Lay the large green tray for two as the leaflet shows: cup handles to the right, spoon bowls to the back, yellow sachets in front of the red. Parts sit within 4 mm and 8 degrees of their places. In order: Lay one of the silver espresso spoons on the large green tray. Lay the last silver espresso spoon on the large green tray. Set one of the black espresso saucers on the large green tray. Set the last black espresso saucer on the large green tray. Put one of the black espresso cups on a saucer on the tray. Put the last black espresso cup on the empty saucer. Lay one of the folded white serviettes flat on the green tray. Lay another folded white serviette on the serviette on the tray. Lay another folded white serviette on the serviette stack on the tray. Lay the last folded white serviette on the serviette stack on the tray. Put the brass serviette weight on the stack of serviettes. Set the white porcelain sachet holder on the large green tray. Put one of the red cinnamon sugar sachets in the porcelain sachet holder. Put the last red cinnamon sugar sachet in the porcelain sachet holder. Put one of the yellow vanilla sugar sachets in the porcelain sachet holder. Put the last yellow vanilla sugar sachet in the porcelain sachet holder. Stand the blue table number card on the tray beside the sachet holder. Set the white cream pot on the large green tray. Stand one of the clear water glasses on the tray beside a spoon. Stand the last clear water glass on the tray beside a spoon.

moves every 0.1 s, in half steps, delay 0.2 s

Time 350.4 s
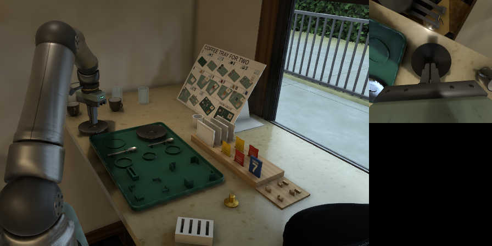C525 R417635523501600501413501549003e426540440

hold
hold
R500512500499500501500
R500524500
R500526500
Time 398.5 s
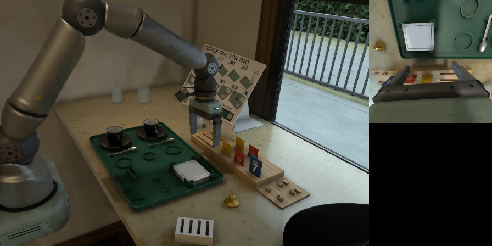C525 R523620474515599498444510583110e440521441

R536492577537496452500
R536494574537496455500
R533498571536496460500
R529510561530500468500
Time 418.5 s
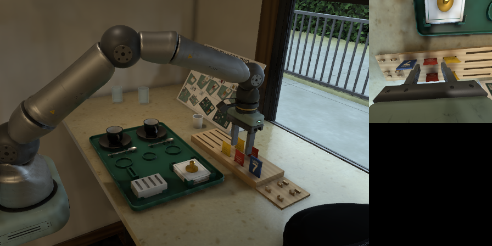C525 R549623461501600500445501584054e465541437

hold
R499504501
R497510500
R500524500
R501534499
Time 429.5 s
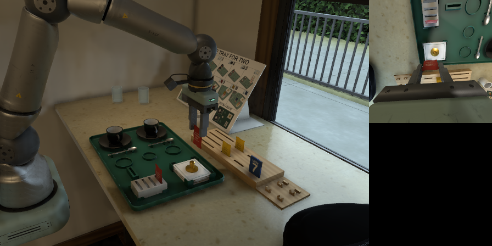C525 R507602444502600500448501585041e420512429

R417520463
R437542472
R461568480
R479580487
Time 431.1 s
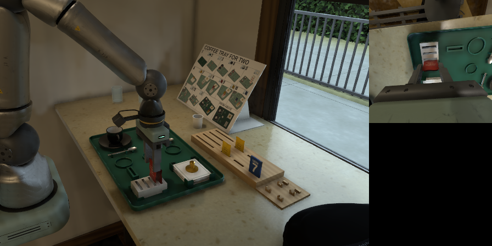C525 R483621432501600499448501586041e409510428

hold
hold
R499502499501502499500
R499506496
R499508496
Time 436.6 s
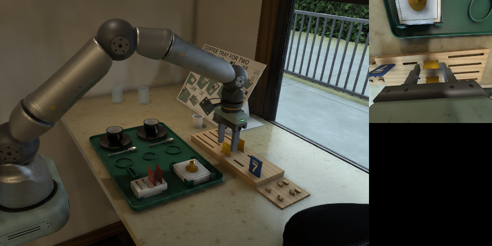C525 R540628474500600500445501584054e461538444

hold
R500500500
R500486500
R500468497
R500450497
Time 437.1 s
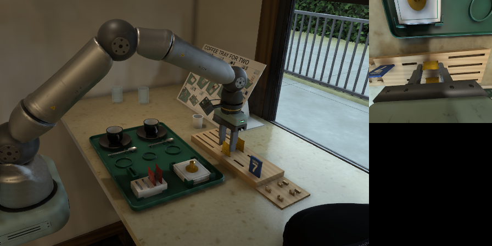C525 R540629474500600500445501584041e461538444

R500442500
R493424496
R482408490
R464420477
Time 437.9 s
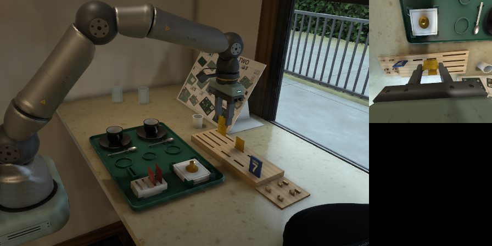C525 R531602468501600500445501584041e444523437

R396496428499502501500
R398496426
R399500425501502501500
R401502426501504501500
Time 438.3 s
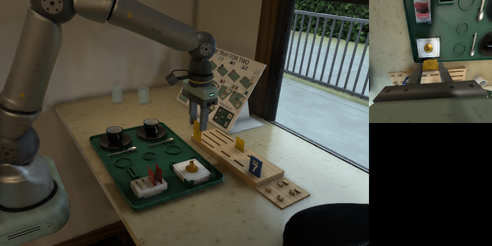C525 R511601453502600500447501584041e427514432

R405502431
R420516441
R440536452
R461560468499502501500
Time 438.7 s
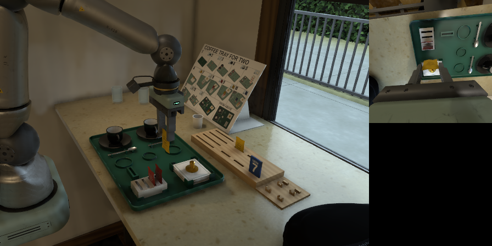C525 R489602437502600500448501586041e405509429

R476580484
R489572491
R496548496
R499524499
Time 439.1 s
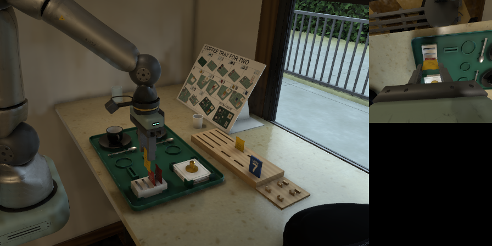C525 R479617430501600500449501586041e403509428

hold
hold
R500500500
hold
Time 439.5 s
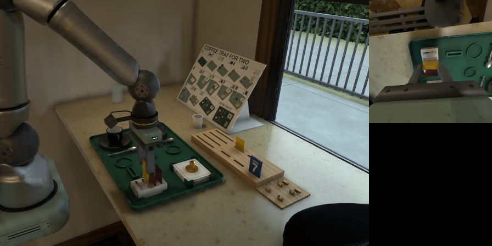C525 R478621429501600500449501586041e405509428

R500502500
R499506499501500501500
R500510497
R501510499
R500510500
R499510499
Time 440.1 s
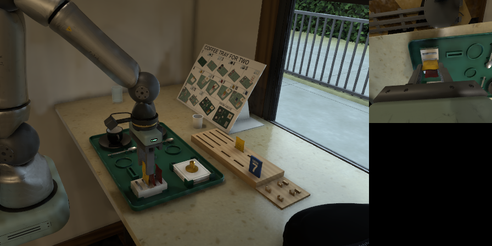C525 R478623429500600500449500586041e407509428

R499512499
R499512499
R500510500
R500510500
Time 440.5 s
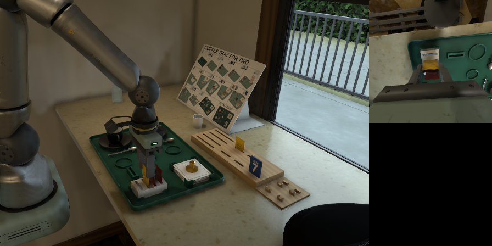C525 R478625429501600500449500586041e408509428

R500512500
R500512500
hold
R500500500
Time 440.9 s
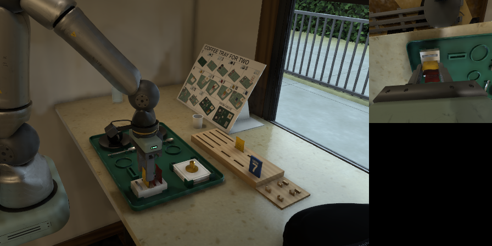C525 R478627429500600500449500586041e410510428

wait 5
R500502500
R500504500
hold
R500504500500500500515
R500504500500500500511
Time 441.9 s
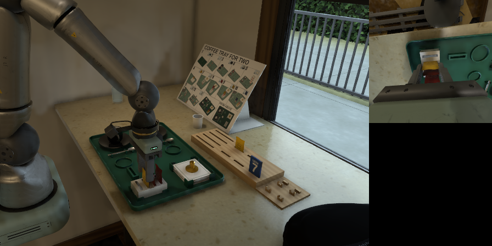C525 R478628429501600500449500586041e410510428

R500504500
hold
R500496500
R500480500
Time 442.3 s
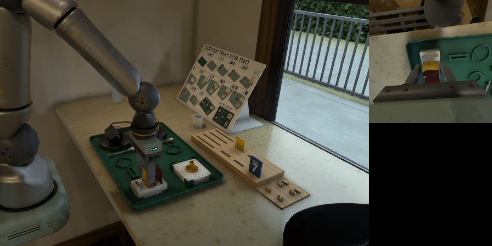C525 R478628429501600500449500586052e410510428

R500464500
R507462504
R520468514
R546474533
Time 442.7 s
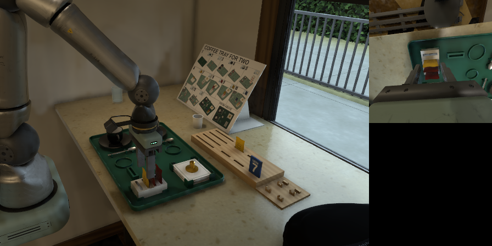C525 R478623429501600500449500586052e407509428

R570482552499498501505
R587490561
R594496565500498500497
R598498566
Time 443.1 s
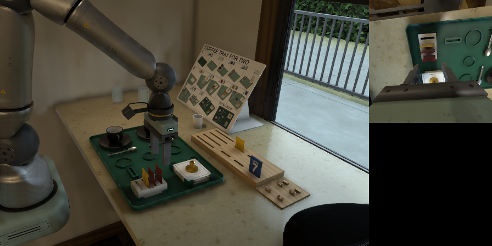C525 R490618437500600500448500586057e412510429

R598500569501498499500
R597502571
R597504571500498500500
R598502572
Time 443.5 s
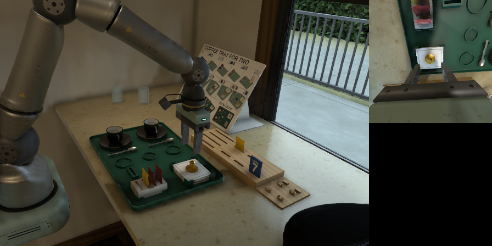C525 R512617453500600500447500585054e432516433

R599502574500498497500
R597504574500498497500
R592510569
R583514559
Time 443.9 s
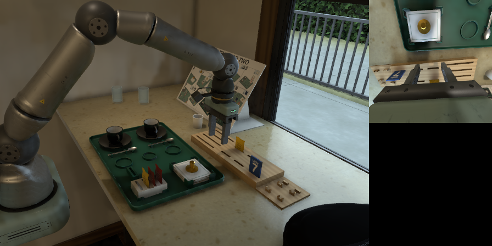C525 R536618471500600499446500584054e455532443

R570514546501498499500
R548518529
R524520513
R507510504
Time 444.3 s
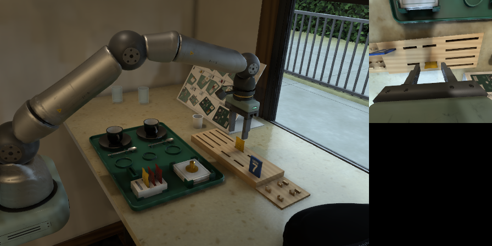C525 R550621481500600500445500584054e466546449

hold
hold
hold
R501506501
R503512503
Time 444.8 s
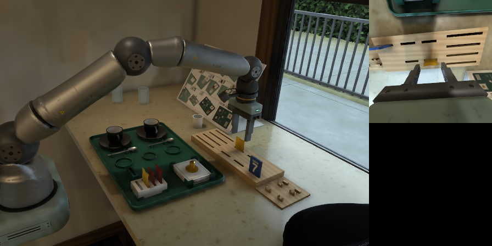C525 R552623482500600500445500584054e469549450

R501524501
R501534499499500499500
R501528499
R499512501500500500483
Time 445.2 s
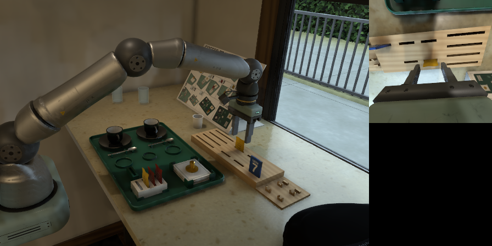C525 R552626482500600500445500583054e470551451

R499502501
hold
R500502500500500500494
R500498500
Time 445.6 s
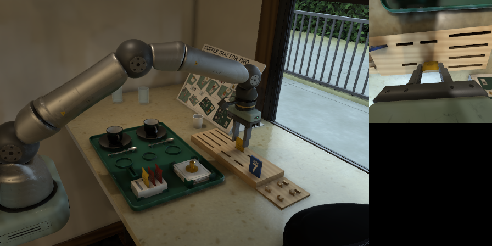C525 R552629482501600499445501584041e470551451

R500482500
R501464501
R500448503
R497440500
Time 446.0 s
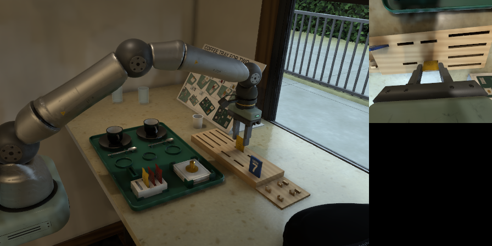C525 R553627482501600499445501584041e470551451

R492422494
R483410486
R469416477
R455436468
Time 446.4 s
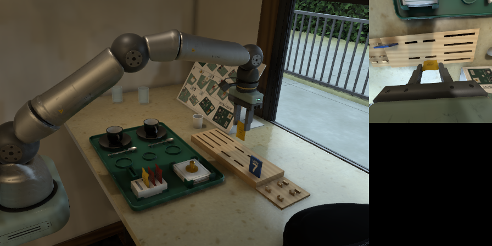C525 R551611482501600500445501584041e467547450

R436464454
R416488439499502501500
R402498431
R396500428501502501500
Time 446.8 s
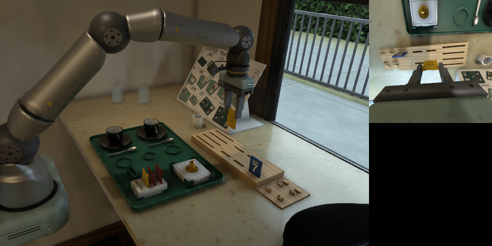C525 R539600473501600499445501584041e457534445

R398500426501502501500
R401502426
R401500429499502501500
R399496428
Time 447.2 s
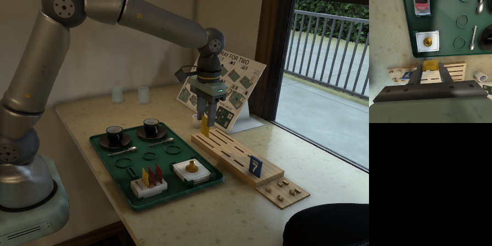C525 R517600457501600500446501584041e435518436

R399496425500502503500
R401498424
R406500429
R416504439499502501500
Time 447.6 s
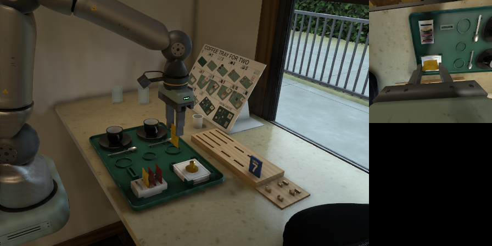C525 R494600441501600500448500585041e413510430

R433530451
R450556465
R471576478
R483584488
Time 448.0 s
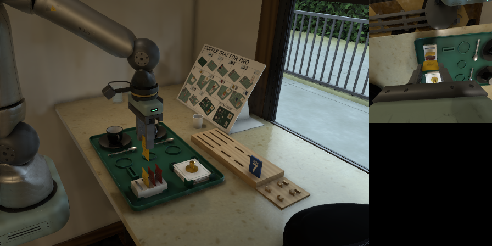C525 R477604428501600500448501586041e395508428

R493568496
R499542499
R500520500
hold
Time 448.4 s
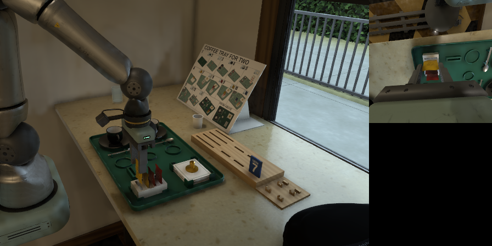C525 R474621426500600499448501586041e401509428

hold
hold
R499500501
R497504503501500499500
R497508503
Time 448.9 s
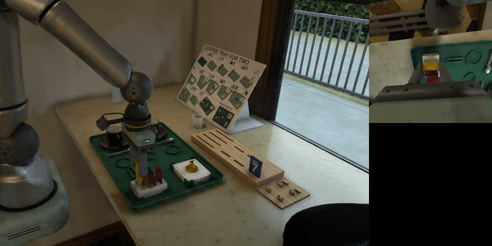C525 R474621426500600499448501586041e402509428

R500510500
R500510500
R500510500
R500510500
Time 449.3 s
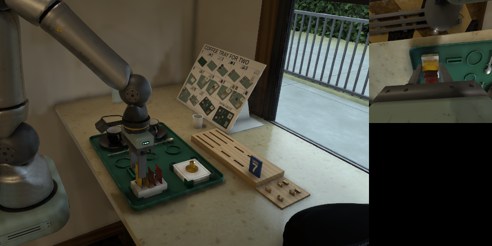C525 R473623426501600500448500586041e402509428

R500510500
R500510500
R499510501
R501512501
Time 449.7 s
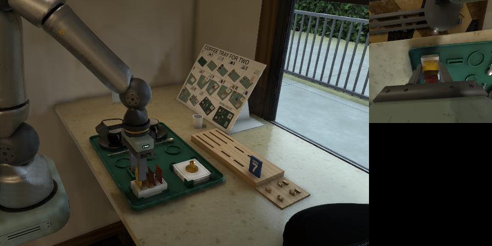C525 R473626426501600500448500586041e404509428

R501512501
R500508500
hold
hold
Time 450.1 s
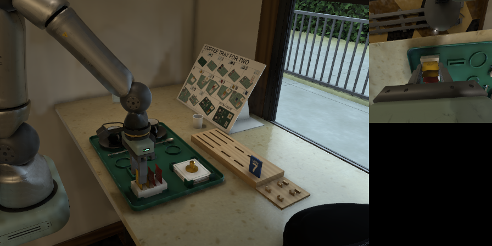C525 R474628427501600500448500586041e406509428

R500502500500502500515
R500502500500502500511
hold
hold
